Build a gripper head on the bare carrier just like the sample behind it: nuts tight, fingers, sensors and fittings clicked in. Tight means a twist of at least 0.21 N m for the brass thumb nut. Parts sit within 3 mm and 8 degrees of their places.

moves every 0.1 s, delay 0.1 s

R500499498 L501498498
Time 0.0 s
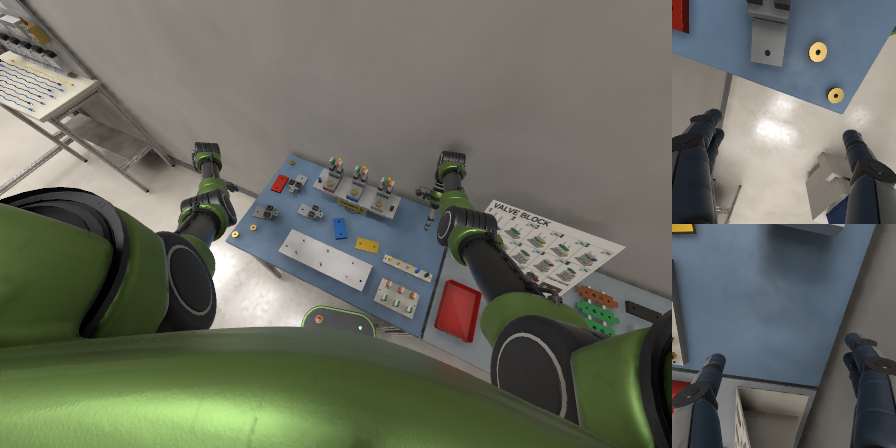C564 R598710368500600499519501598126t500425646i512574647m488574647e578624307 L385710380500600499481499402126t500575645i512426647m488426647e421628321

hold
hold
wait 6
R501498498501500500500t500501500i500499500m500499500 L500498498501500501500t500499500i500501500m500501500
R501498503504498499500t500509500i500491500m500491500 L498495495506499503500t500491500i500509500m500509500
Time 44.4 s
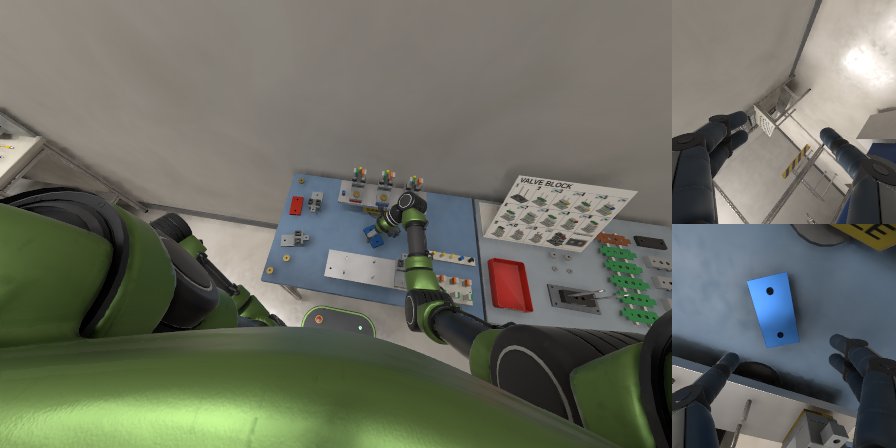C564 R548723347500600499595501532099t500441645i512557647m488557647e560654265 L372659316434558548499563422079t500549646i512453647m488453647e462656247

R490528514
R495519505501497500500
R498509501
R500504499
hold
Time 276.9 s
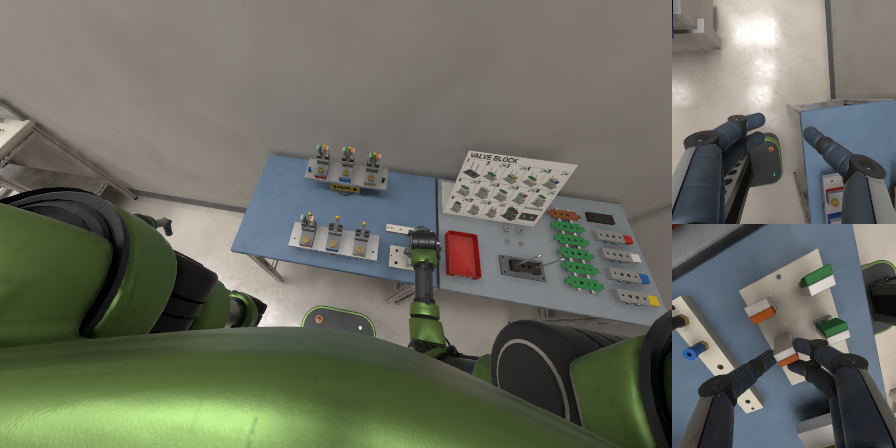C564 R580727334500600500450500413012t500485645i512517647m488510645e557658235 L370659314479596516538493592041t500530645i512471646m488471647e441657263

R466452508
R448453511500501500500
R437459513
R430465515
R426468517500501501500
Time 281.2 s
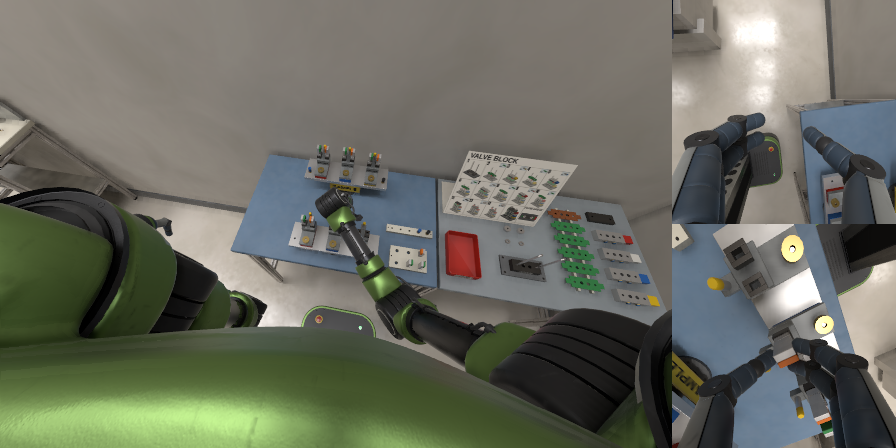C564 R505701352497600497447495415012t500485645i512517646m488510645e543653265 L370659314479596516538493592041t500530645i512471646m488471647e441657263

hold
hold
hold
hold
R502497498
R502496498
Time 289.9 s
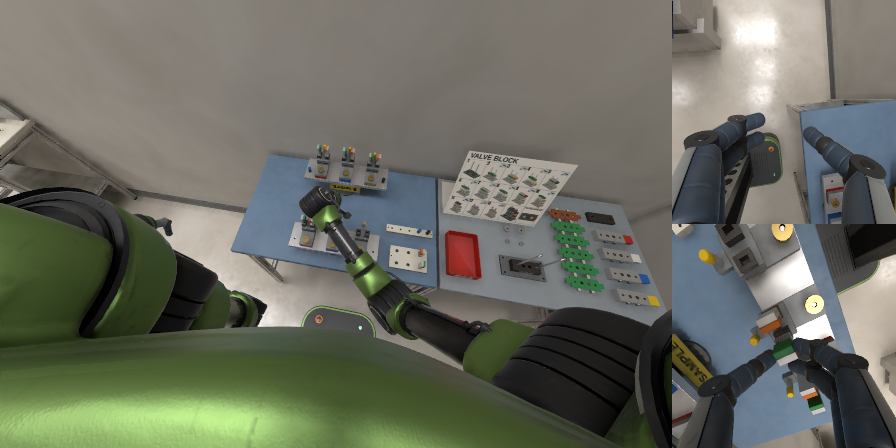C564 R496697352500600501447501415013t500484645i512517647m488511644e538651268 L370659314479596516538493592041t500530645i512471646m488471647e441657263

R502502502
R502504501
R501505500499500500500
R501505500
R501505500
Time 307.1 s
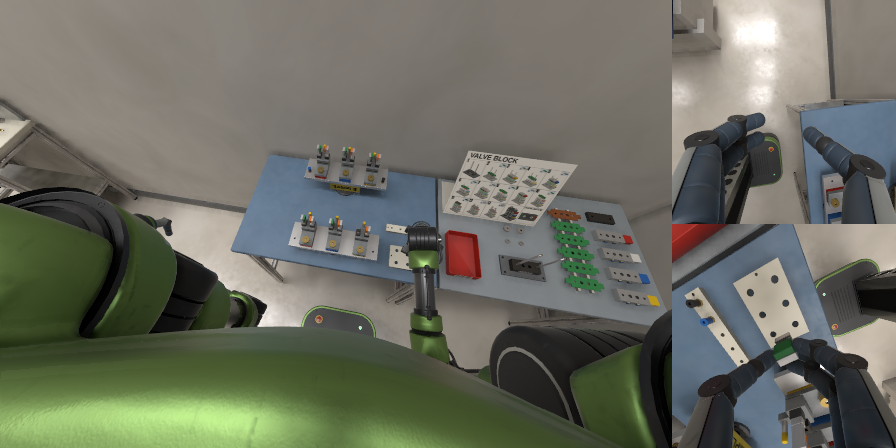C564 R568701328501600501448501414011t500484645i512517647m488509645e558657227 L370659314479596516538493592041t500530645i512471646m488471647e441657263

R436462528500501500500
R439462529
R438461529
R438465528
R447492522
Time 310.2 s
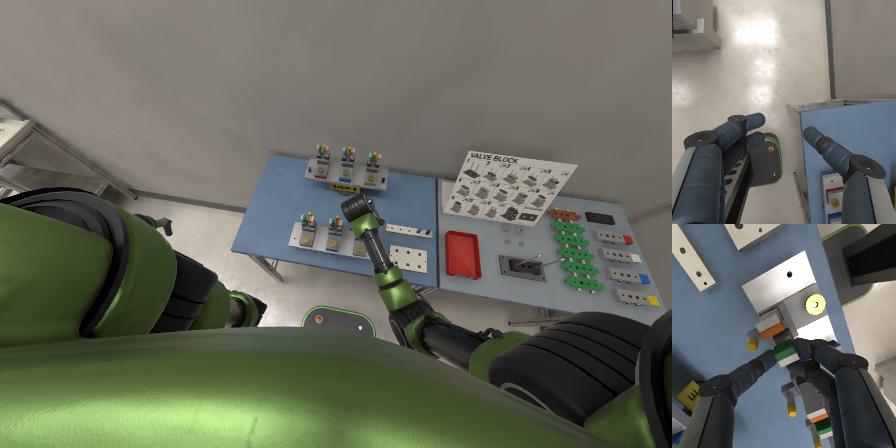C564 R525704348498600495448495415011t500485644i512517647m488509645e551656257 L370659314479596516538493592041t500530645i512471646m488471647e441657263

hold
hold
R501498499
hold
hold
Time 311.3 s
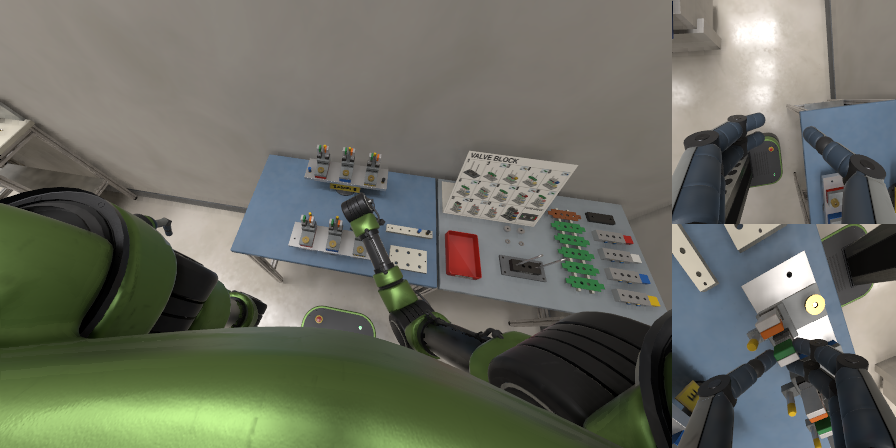C564 R525703348497600495448495415011t500484644i512517647m488509645e551656257 L370659314479596516538493592041t500530645i512471646m488471647e441657263

R501499499t500501500i500497499
Rt500499500i500501500m500501500
R501495498t500498500i500502500m500502500
R502474498t500497500i500503500m500504500
R507454498500501500500t500496500i500504500m500505501
R525454501501505500500t500493500i500505499m500511501
R545470503501509499500t500495500m500510501
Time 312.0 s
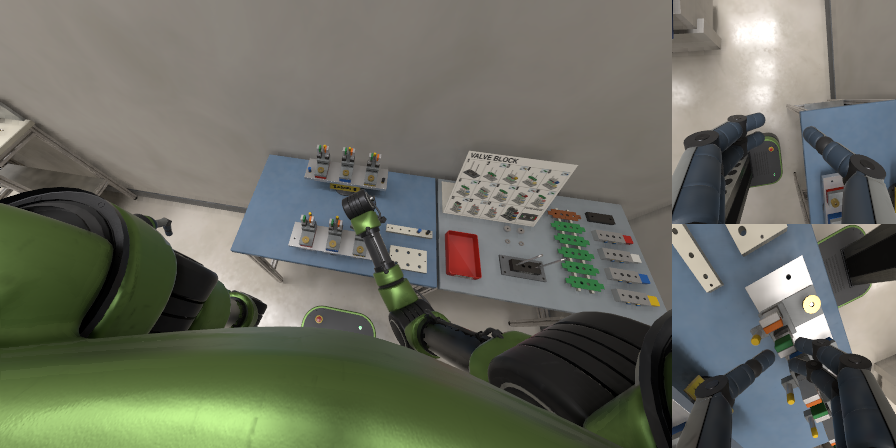C564 R525696348497600496447495415018t500481645i512521647m488512645e551656257 L370659314479596516538493592041t500530645i512471646m488471647e441657263

R562493505500512499500m500508501
R570509506500513498500t500498500i500501500
R572519508501513498500m500503500
R570523509501513498500m500502500
R567524509502514498500
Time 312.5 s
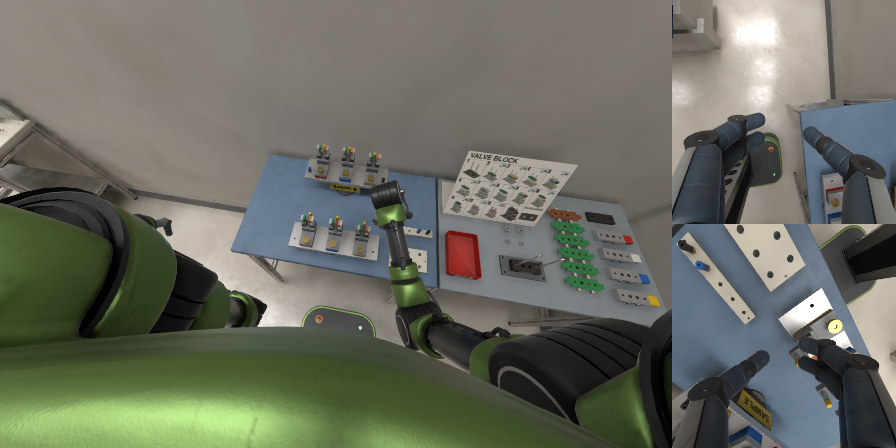C564 R549692351498600497434496425031t500475645i512524646m488523646e555656257 L370659314479596516538493592041t500530645i512471646m488471647e441657263

R566525509502514498500
R567524509502514498500
R568524509502513498500
R565527508502513498500
R559533507502512499500
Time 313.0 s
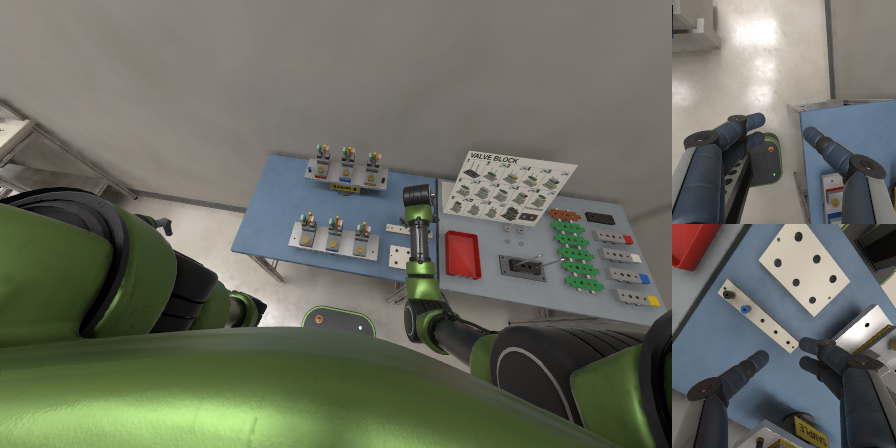C564 R579703356499600499420499440032t500475645i512524646m488524646e560655260 L370659314479596516538493592041t500530645i512471646m488471647e441657263

R545545504501509499500
R531555502501506499500
R516556499
R507548498
R501535498
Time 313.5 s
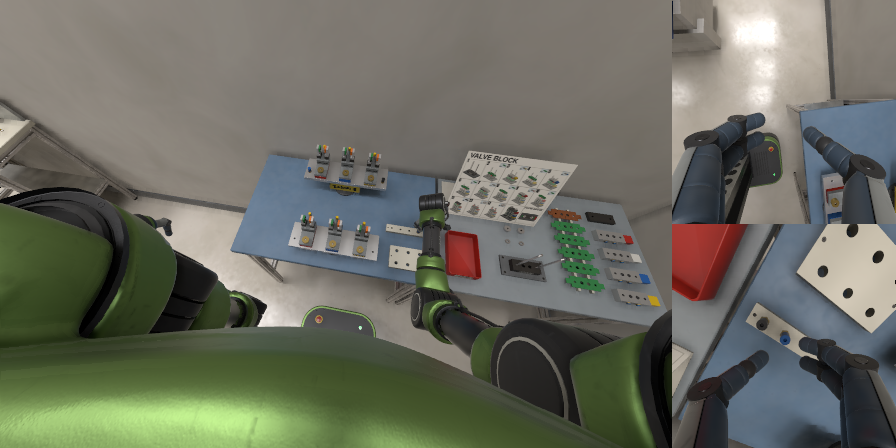C564 R597722358500600500413500451032t500475645i512524646m488524646e564654266 L370659314479596516538493592041t500530645i512471646m488471647e441657263

R500522499
R499513500
R500507500
R500504500
hold
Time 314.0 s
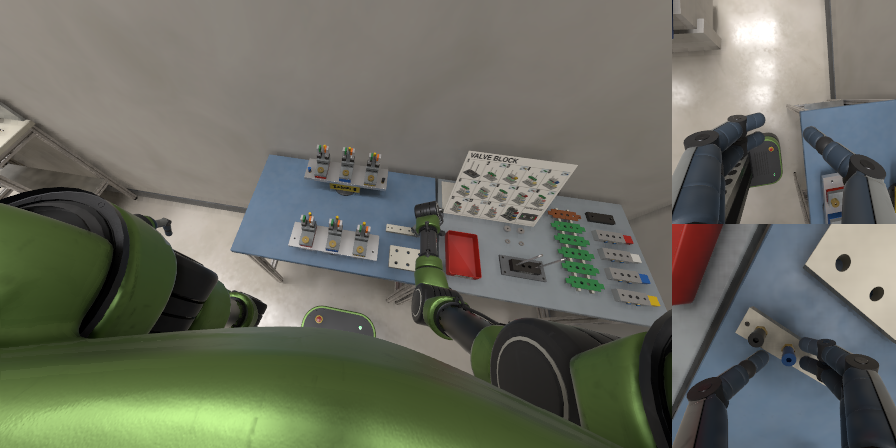C564 R597733358501600500413501451032t500475645i512524646m488524646e564653268 L370659314479596516538493592041t500530645i512471646m488471647e441657263

hold
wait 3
R499499499t500504500i500495500m500496500
R497500500
Rm500496500
Rt500504500i500495500m500496500
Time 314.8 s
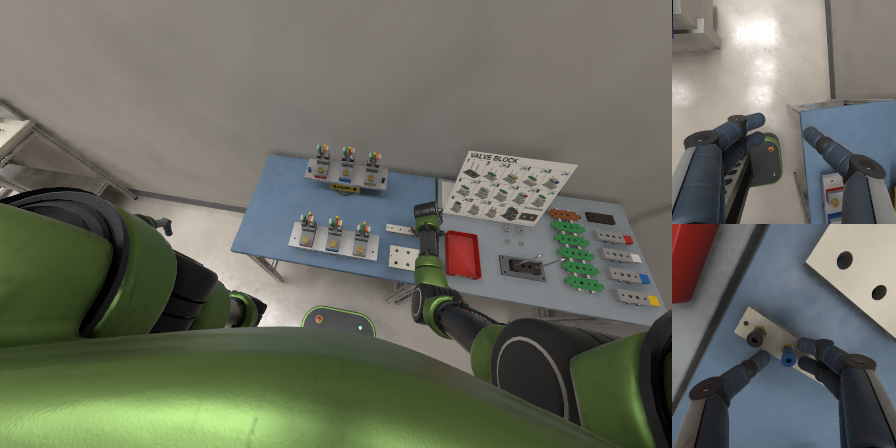C564 R597733358501600500413501451027t500477645i512521646m488522646e564653268 L370659314479596516538493592041t500530645i512471646m488471647e441657263

Ri500495500m500496500
Rt500504500m500496500
Rt500504500i500495500m500496500
Ri500495500m500496500
Rt500504500i500495500m500496500
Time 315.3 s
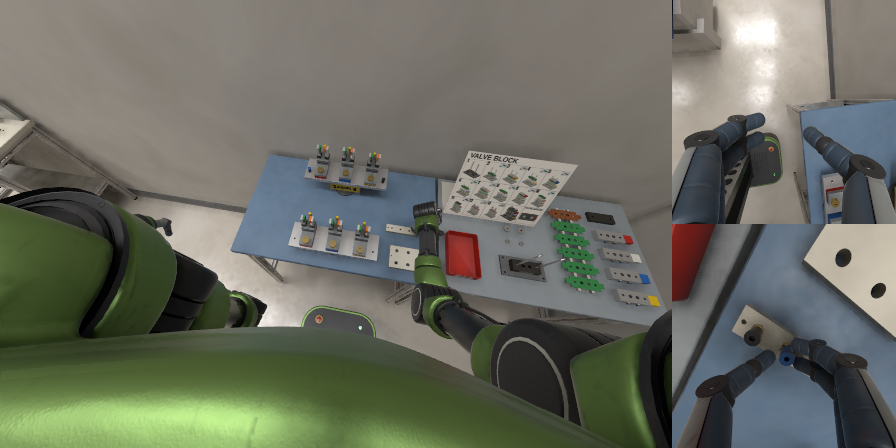C564 R596733358501600500413501451016t500483645i512515646m488516646e564653268 L370659314479596516538493592041t500530645i512471646m488471647e441657263

Rt500504500i500495500m500496500
Ri500495500m500496500
Rt500504500i500499500m500496500
Rt500499500m500496500
Ri500501499m500496500
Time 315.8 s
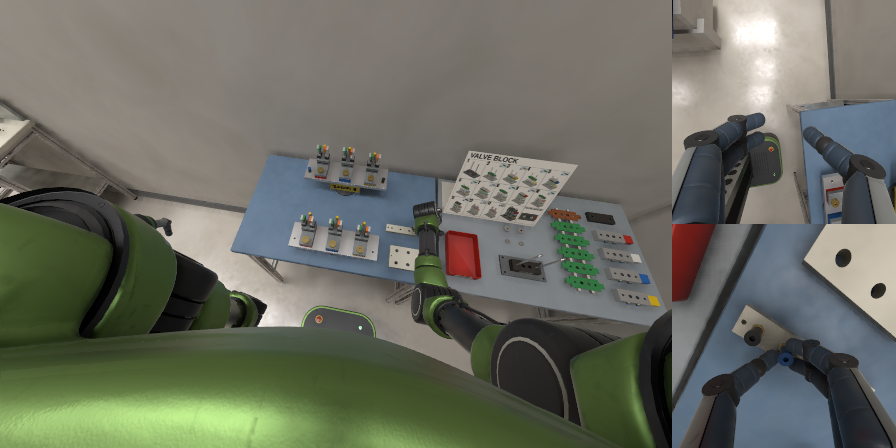C564 R596733358501600500413501451006t500487645i512510647m488511646e564653268 L370659314479596516538493592041t500530645i512471646m488471647e441657263

R500493499t500502500i500497499m500499500
R500483500t500506498i500495498m500499499
R493467499500498500500t500505499i500496499m500499499
R481453497500495500500i500496499m500497498
R465446495500491500500
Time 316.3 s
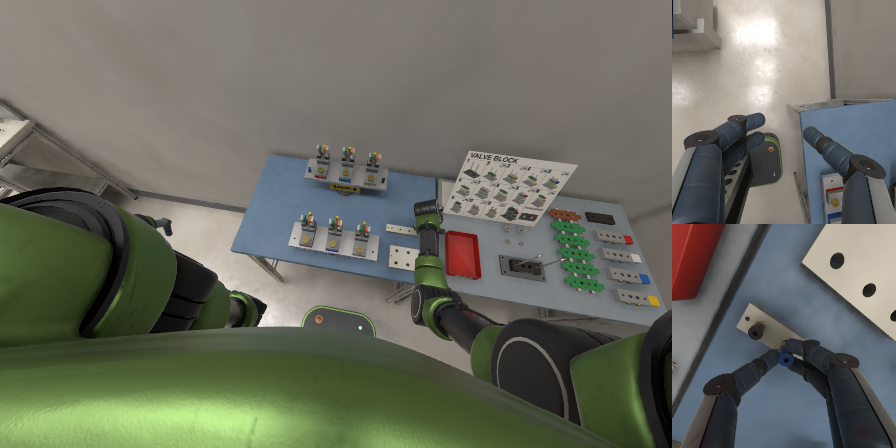C564 R596728358501600501413501450004t500488645i512510646m488509646e564653267 L370659314479596516538493592041t500530645i512471646m488471647e441657263

R450448493500488500500
R441453493499486500500t500504498i500495498
R438458492499485500500t500505498m500497499
R437459492499484501500
R435457493500484501500
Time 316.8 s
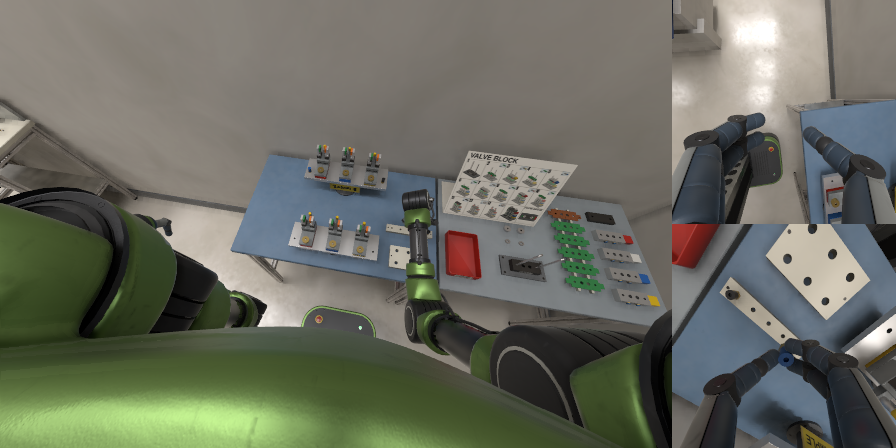C564 R576707356502600501423502436004t500488645i512509646m488509646e559656259 L370659314479596516538493592041t500530645i512471646m488471647e441657263

R432455494500484501500
R431455494500485501500
R431455495499484501500
R431456497499484501500
R430461498499484500500
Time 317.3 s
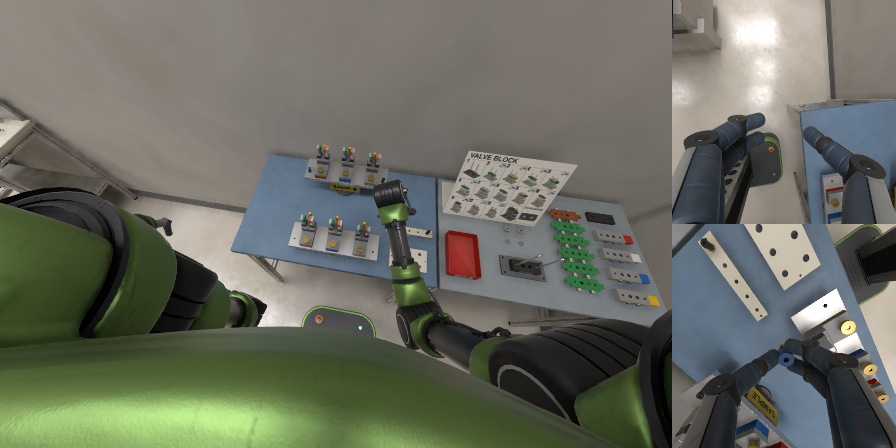C564 R547688354501600501440502420004t500488645i512509646m488509646e554656258 L370659314479596516538493592041t500530645i512471646m488471647e441657263

R427471496500484500500
R425484494500484501500
R423496492500484501500
R422504492499484501500
R420507492500485501500
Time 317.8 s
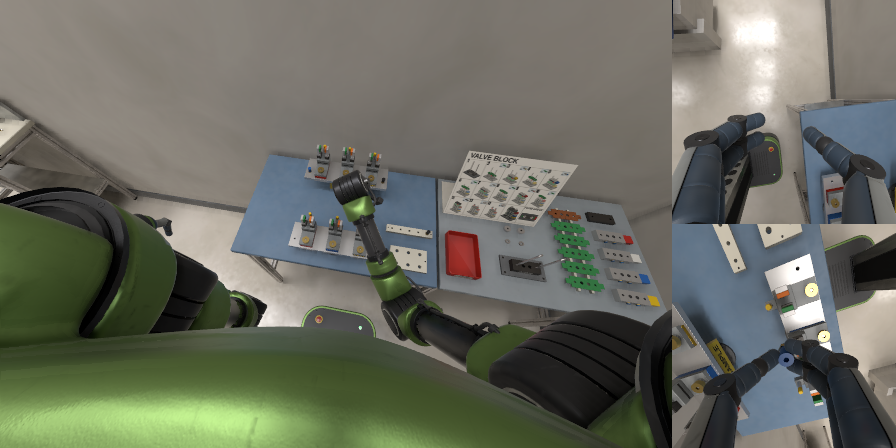C564 R515677352501600501461502408004t500488645i512509646m488509646e545653264 L370659314479596516538493592041t500530645i512471646m488471647e441657263

R420509493500485501500
R421510493500485501500
R422511493500484501500
R423512492500484501500
R430521491500486501500
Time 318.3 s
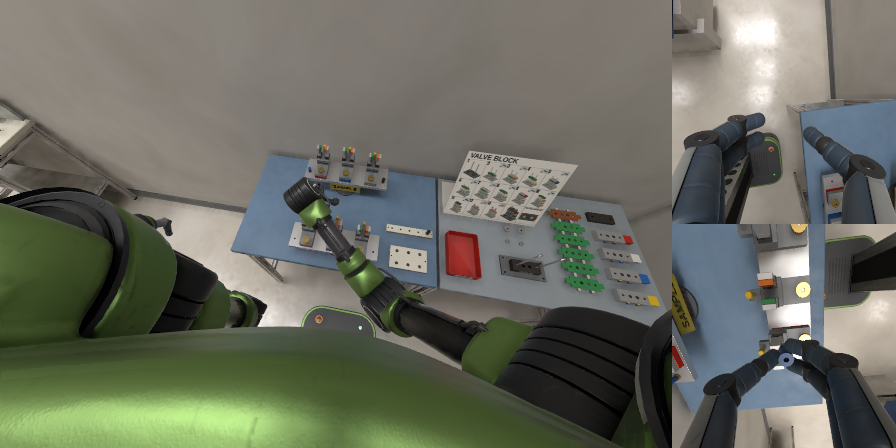C564 R480681350501600501483501401004t500488645i512509646m488509646e532648269 L370659314479596516538493592041t500530645i512471646m488471647e441657263

R442537492500488501500
R460555494500492501500
R478568496
R492569497
R499560498
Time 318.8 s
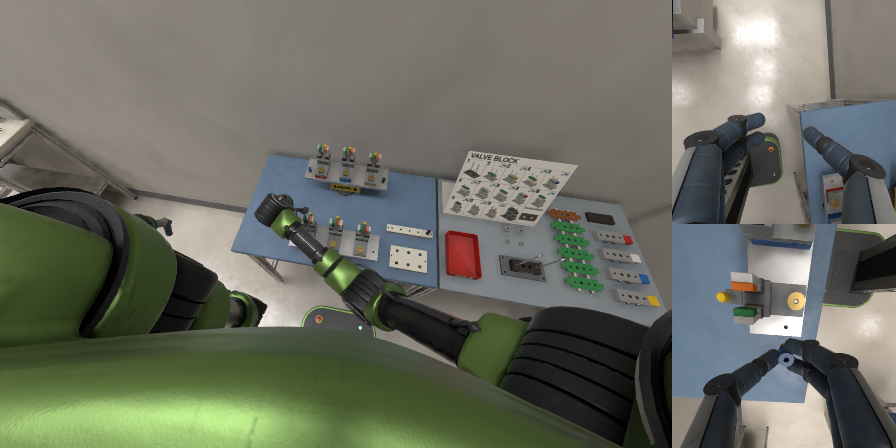C564 R457699347502600500499500400004t500488645i512509646m488509646e521643273 L371659314479596516538493592041t500530645i512471646m488471647e442657263

R502545498
R502530498501500501500
R502518498
R502511498t500504499m500499500
R502506499t500503499
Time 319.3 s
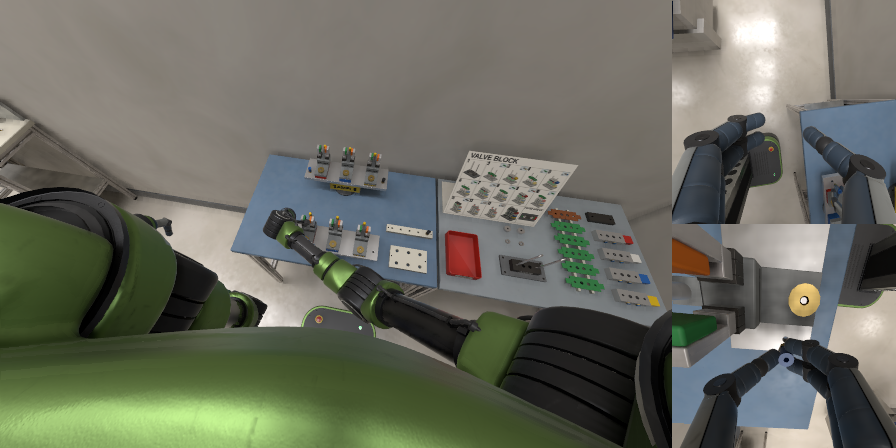C564 R456718347501600500499500400004t500488645i512509646m488509646e519642274 L371659314479596516538493592041t500530645i512471646m488471647e442657263

R502503499
hold
hold
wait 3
R501500499499500501500
R501502499
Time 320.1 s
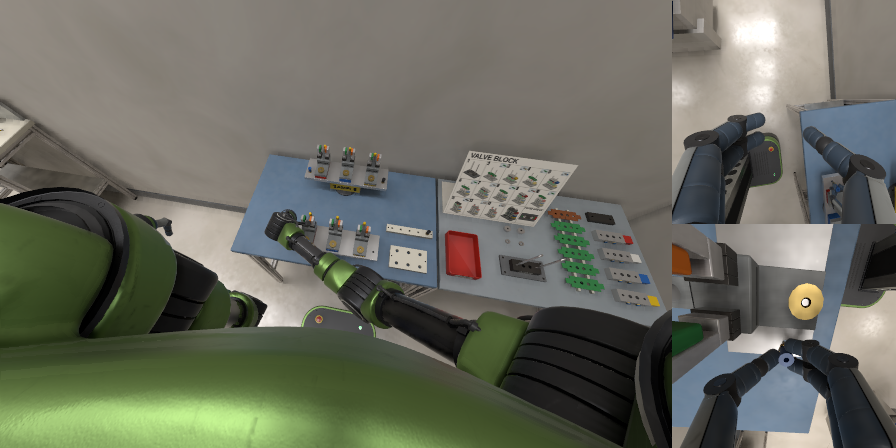C564 R457720347500600501499501400004t500488645i512509646m488509646e519642274 L371659314479596516538493592041t500530645i512471646m488471647e442657263

R501503499t500504498
R501504499m500498499
R501504498
R501506498
R500507498i500495498
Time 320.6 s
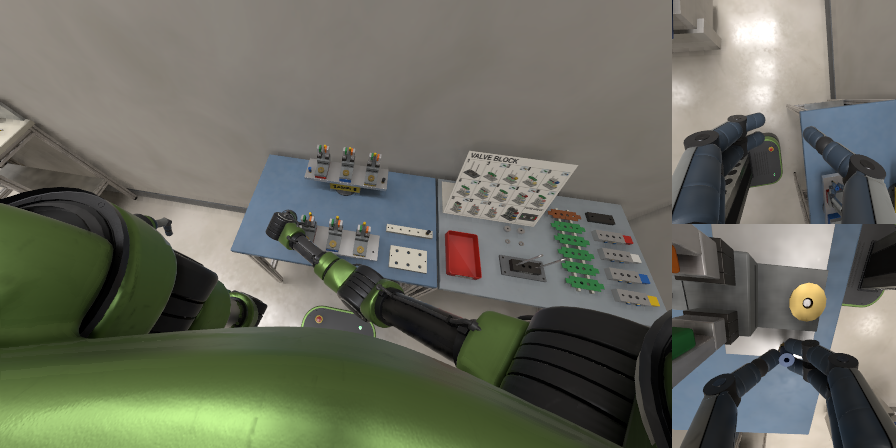C564 R457722347500600500499500400004t500488645i512509646m488509646e519641274 L371659314479596516538493592041t500530645i512471646m488471647e442657263

R500507499
R501506499
R501506499
R502506498
R502507498
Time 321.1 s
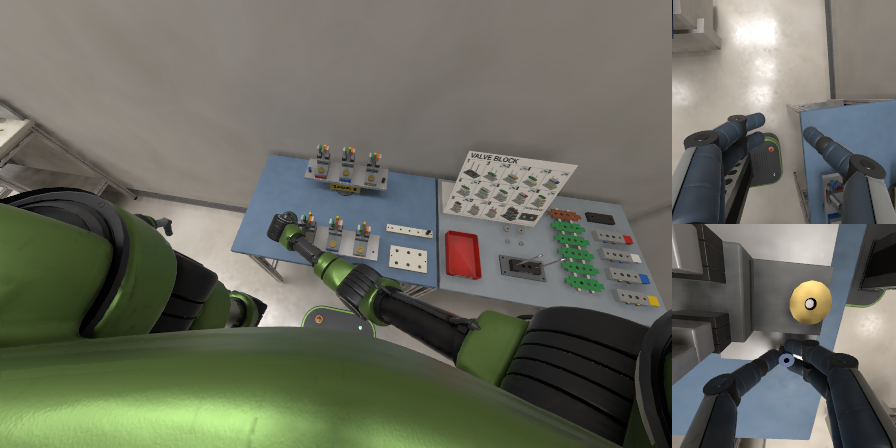C564 R457725347500600500499500400003t500488645i512509646m488509646e518640275 L371659314479596516538493592041t500530645i512471646m488471647e442657263

R501508498t500504499i500495498
R501509498
R501499499
hold
hold
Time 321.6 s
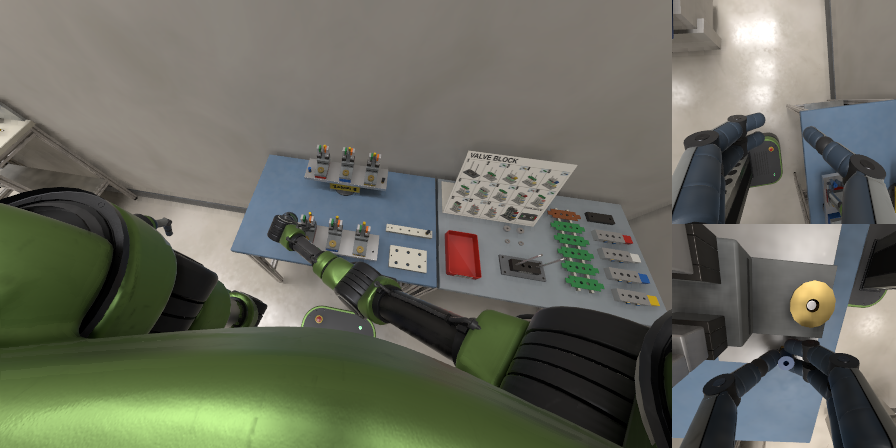C564 R456726347500600500499500400003t500488645i512509646m488508646e517640276 L370659314479596516538493592041t500530645i512471646m488471647e441657264

hold
hold
hold
R501497498
R501496498
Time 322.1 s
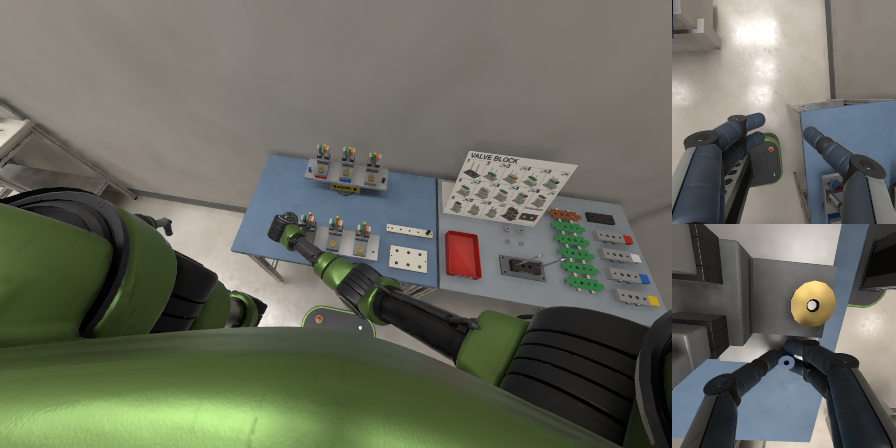C564 R457725347500600500499500400003t500488645i512509646m488509646e518640276 L371659314479596516538493592041t500530645i512471646m488471647e441657263

Rt500503499i500496499m500499500
hold
Rt500504498
R501497498t500505498i500495498m500497499
hold
Rm500498499
Rt500503499i500498499m500499500
R501499499t500500499i500501500m500501500
Rt500498500i500502500m500502500
Rt500497500i500503500m500503500
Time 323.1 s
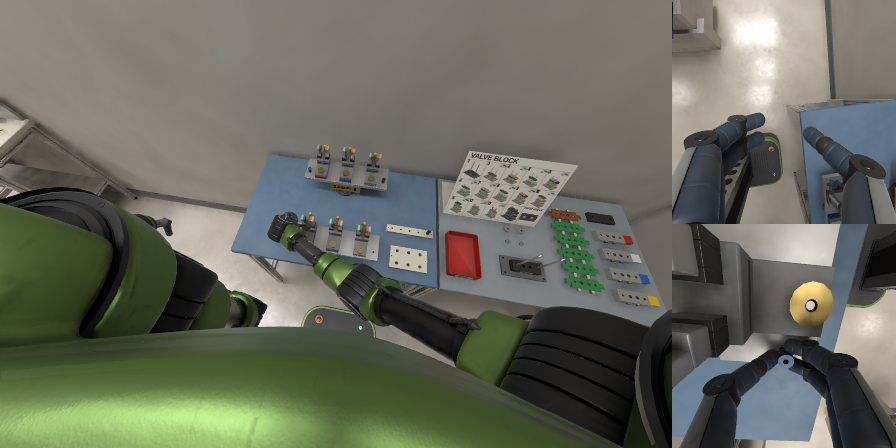C564 R457725346500600500499500400005t500487645i512509647m488509646e518641275 L371659314479596516538493592041t500530645i512471646m488471647e442657263

R501484498t500496500i500504500m500504500
R500458499t500492500i500510500m500510500
R501434499t500494500i500510500m500510500
R503422499m500507500
R516427499500501500500t500498500
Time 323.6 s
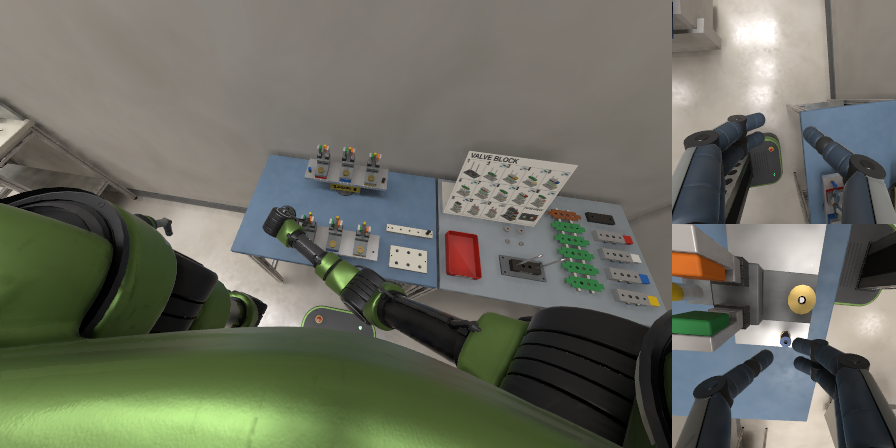C564 R457710347499600500499500400022t500479645i512519646m488519646e521643273 L371659314479596516538493592041t500530645i512471646m488471647e442657263

R536441501500503499500
R557461501499505499500
R572477502499507499500
R579487501499507499500
R580490501500508499500
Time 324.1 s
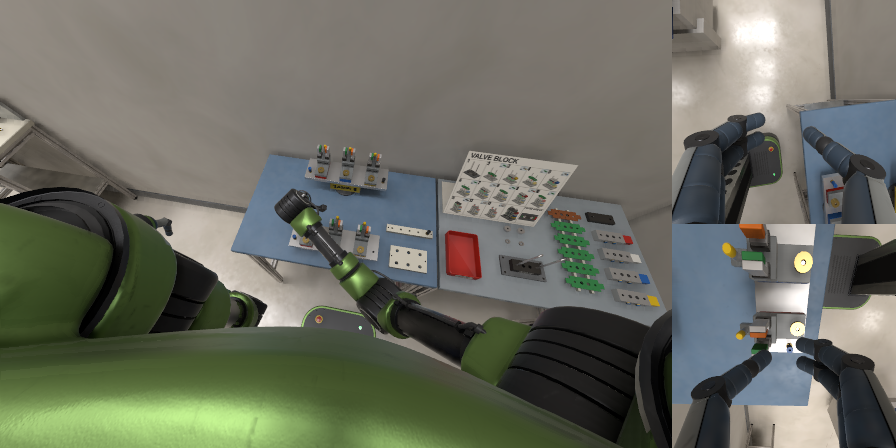C564 R476690348499600500493500400026t500478645i512521646m488521646e531649268 L371659314479596516538493592041t500530645i512471646m488471647e442657263

R579489502500508499500
R576489503500508499500
R577489504500507499500
R579489504500507499500
R581493504500507499500
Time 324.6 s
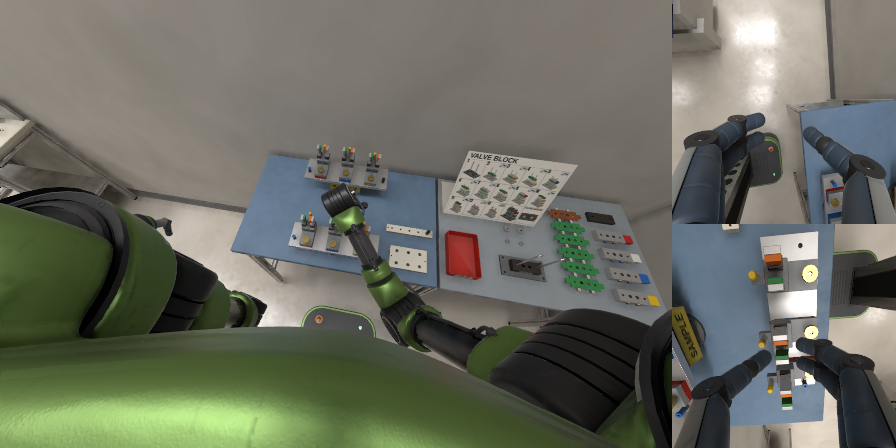C564 R509685349500600500482500402026t500478645i512521646m488521646e546654261 L370659314479596516538493592041t500530645i512471646m488471647e441657263

R581499504500508500500
R579509504500508499500
R577519503501508499500
R574526502501508499500
R573528503501508499500
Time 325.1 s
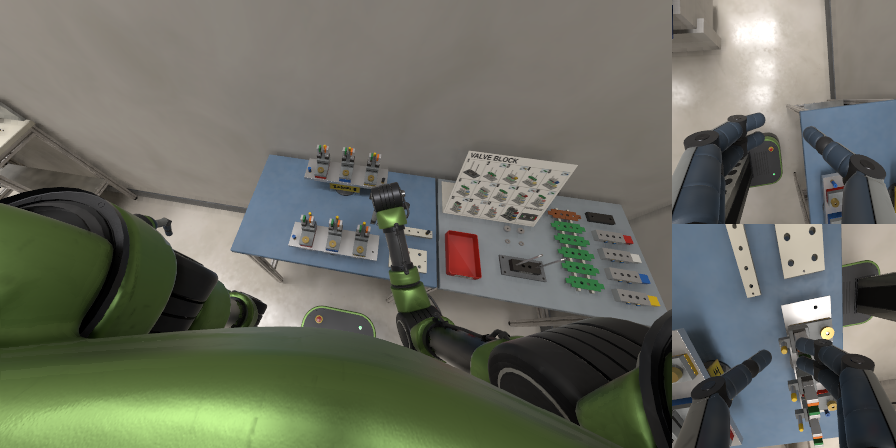C564 R543688352500600500471500404026t500478645i512521646m488521646e555656255 L370659314479596516538493592041t500530645i512471646m488471647e441657263

R572529504500507499500
R571529504500507499500
R571529503500507499500
R571529503501508499500
R571529504501508499500
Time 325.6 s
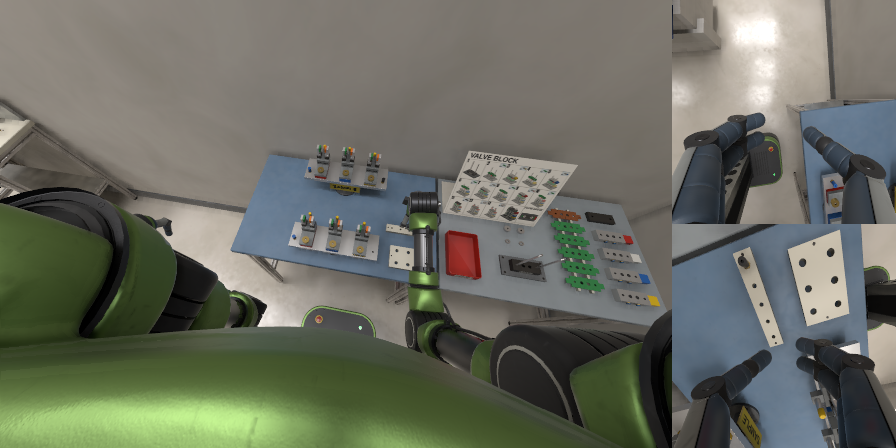C564 R574701354500600500460500408026t500478645i512521646m488521646e559657253 L370659314479596516538493592041t500530645i512471646m488471647e441657263

R571531505501508499500
R566538505501507499500
R558548504501506499500
R542553502
R523550501
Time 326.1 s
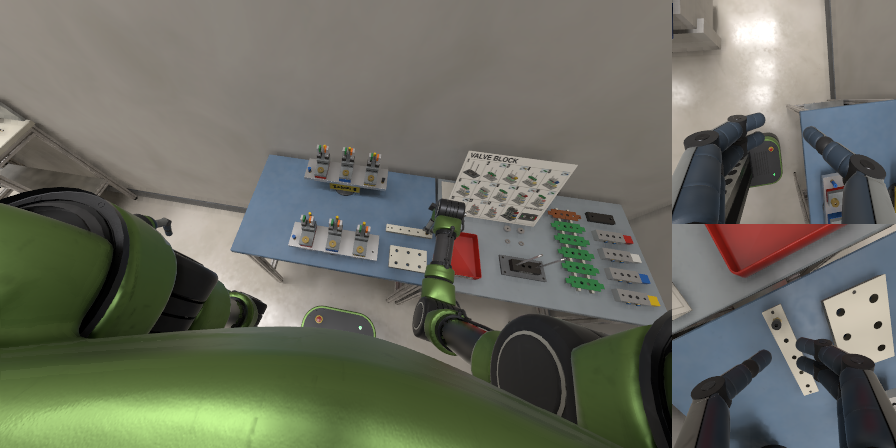C564 R603718356500600500451500413026t500478645i512521646m488521646e565655259 L370659314479596516538493592041t500530645i512471646m488471647e441657263

R508539501
R502527500
R500516500
R500510500
hold
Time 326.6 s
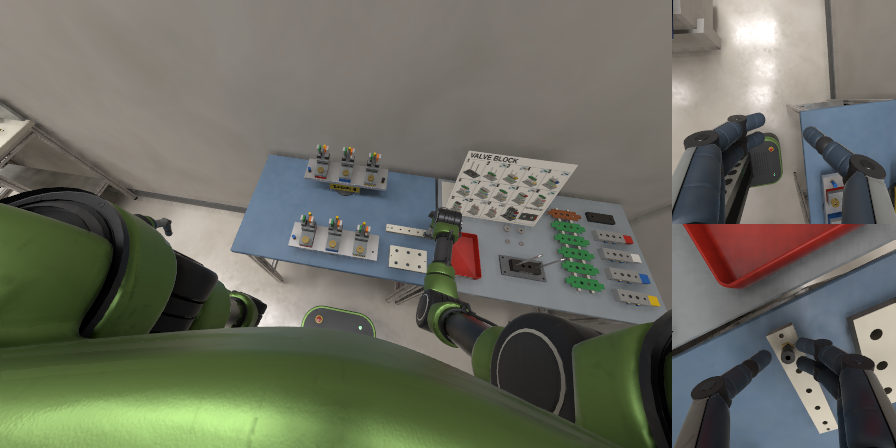C564 R607732356501600501450501413026t500478645i512521646m488521646e568654263 L370659314479596516538493592041t500530645i512471646m488471647e441657263

hold
hold
R500500499
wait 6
R499500499500501501500t500504500i500495500m500495500
hold
R499500499t500504500i500495500
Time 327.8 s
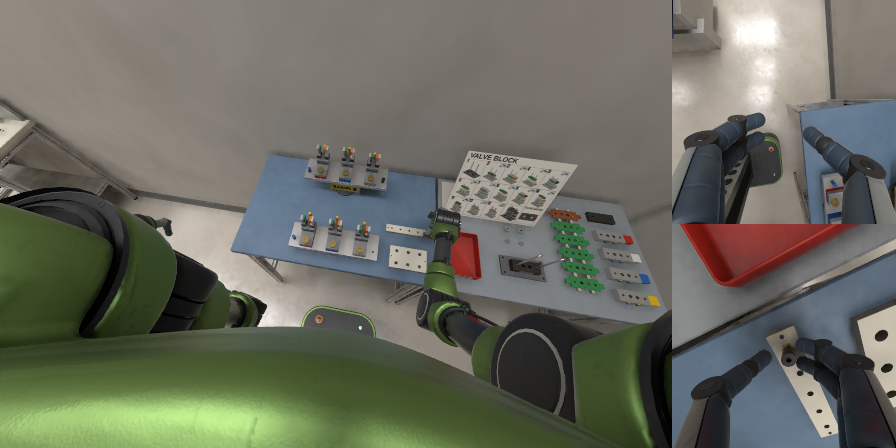C564 R606733357501600501450501413025t500478645i512520647m488520646e568654264 L370659314479596516538493592041t500530645i512471646m488471647e441657263

R499500499500500500500t500504500i500495500m500495500
Rt500504500i500495500m500495500
Rt500504500i500495500m500495500
R500500498t500504500i500495500m500495500
Rt500504500i500495500m500495500
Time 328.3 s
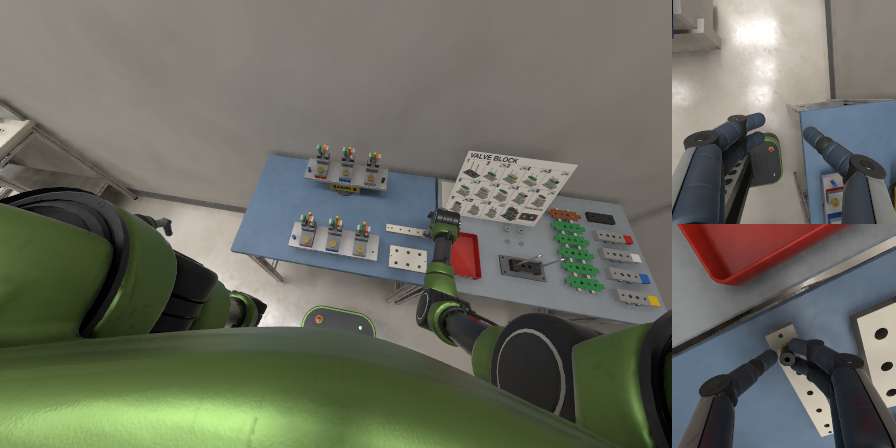C564 R606733357500600501450501414010t500485645i512513647m488512647e568654264 L370659314479596516538493592041t500530645i512471646m488471647e441657263

Rt500504500i500495500m500495500
Rt500499500i500500499m500495500
Rt500502499i500497499m500498499
Rt500506498i500495498m500497498
Rt500505498i500497499m500499498
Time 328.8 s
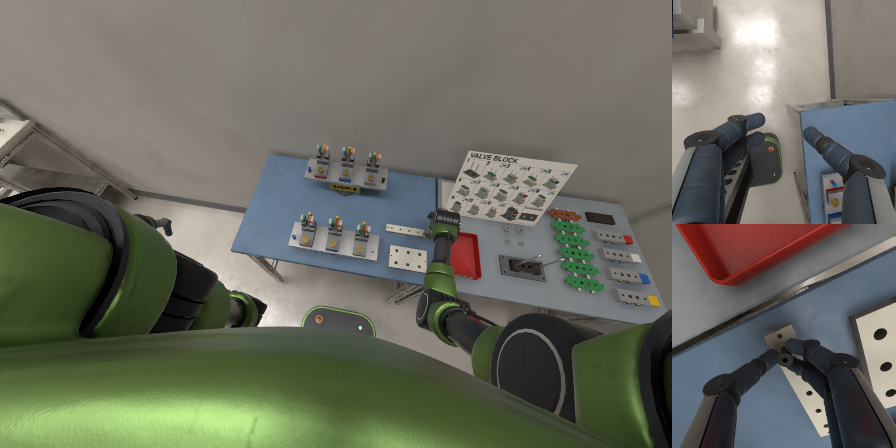C564 R606733356500600501450501414005t500486646i512510647m488508647e568654264 L370659314479596516538493592041t500530645i512471646m488471647e441657263

Ri500497499m500498499
R500493499
R501483499t500503499i500496499m500497499
R492472495
R477463489500499500500
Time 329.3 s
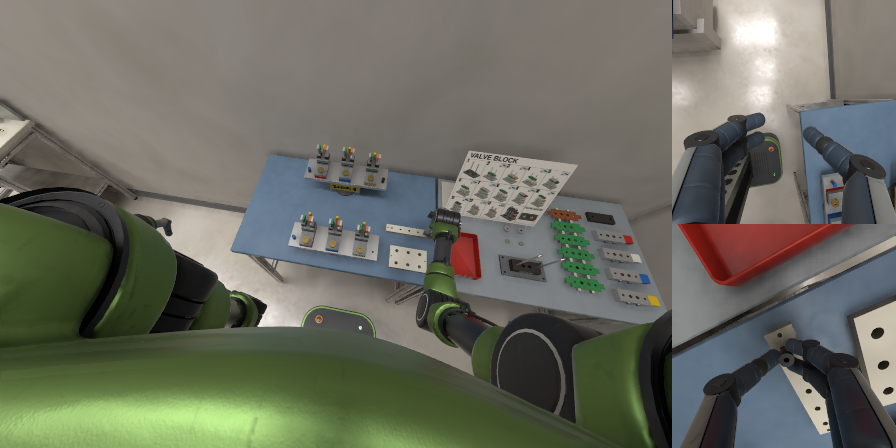C564 R606732356500600501450501414004t500488645i512510647m488509647e567654263 L370659314479596516538493592041t500530645i512471646m488471647e441657263

R457464482500498500500i500496498
R442472476500498500500t500504499i500495498m500496499
R432482473500497500500t500505498
R428488472
R427491472499497501500
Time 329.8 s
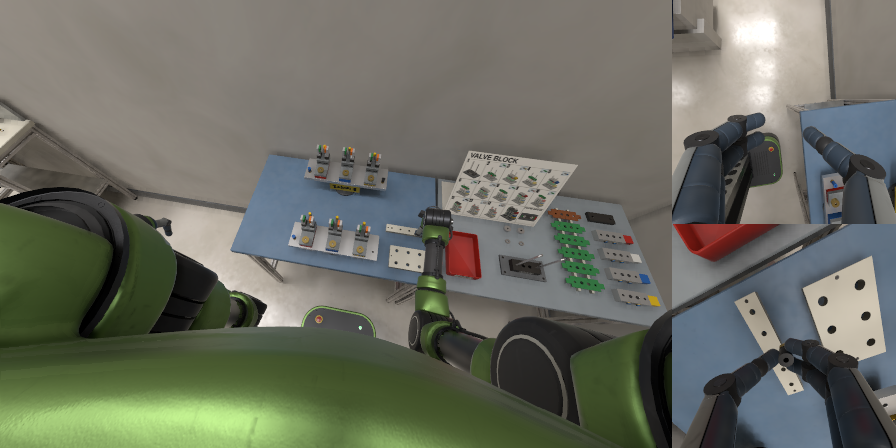C564 R588719349501600501452502412003t500488645i512509647m488508647e560657250 L370659314479596516538493592041t500530645i512471646m488471647e441657263

R427492471499497501500m500496498
R428492470500497501500
R428492470500497501500
R435496473
R447505479500498501500
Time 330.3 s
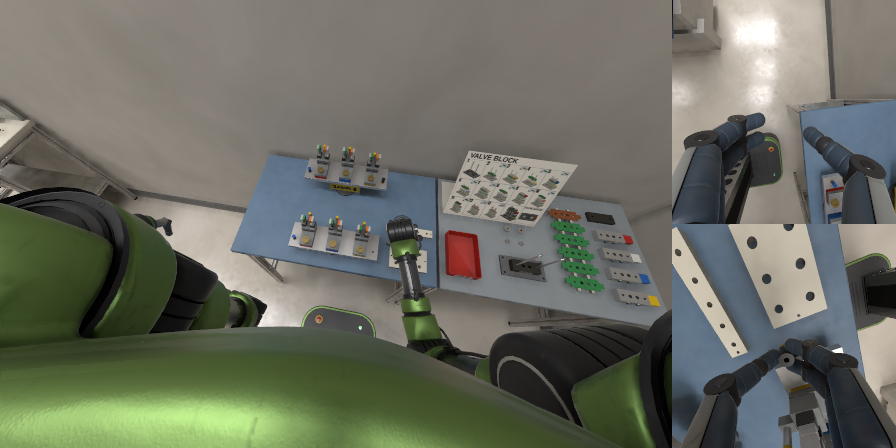C564 R556715337501600501456501410003t500488645i512509647m488508646e559658235 L370659314479596516538493592041t500530645i512471646m488471647e441657263

R465513486
R482516492
R493514496t500503499i500496498m500498499
R498510498
R500506499
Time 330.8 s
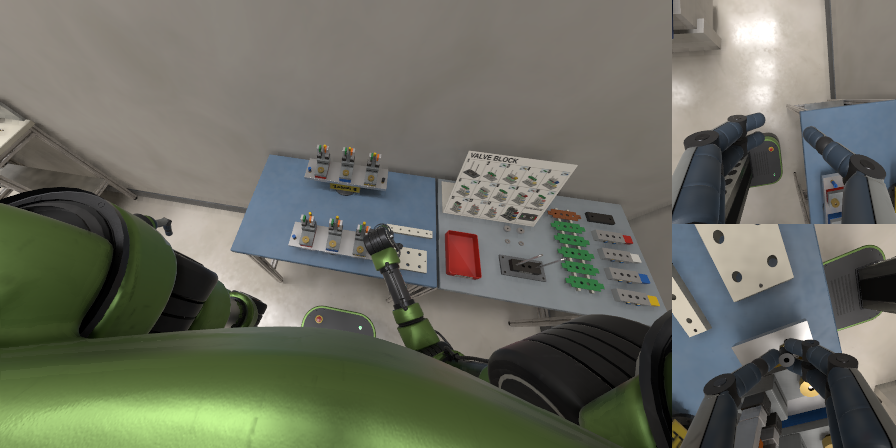C564 R542719332501600501457501410003t500488645i512509647m488508646e560657233 L370659314479596516538493592041t500530645i512471646m488471647e441657263

Ri500497499
hold
hold
R500500498499500500500
hold
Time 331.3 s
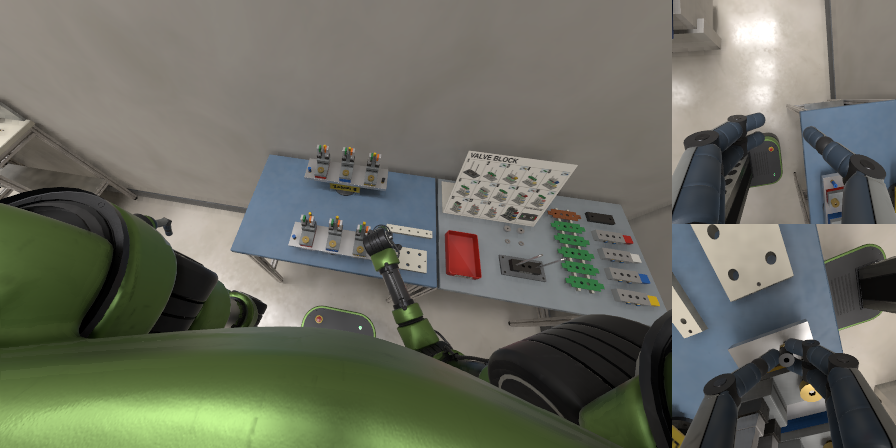C564 R541721332500600501457501410004t500488645i512510647m488508646e560657234 L370659314479596516538493592041t500530645i512471646m488471647e441657263

R500502498499500501500
R500504498
R501506499
R500506499
R500507499
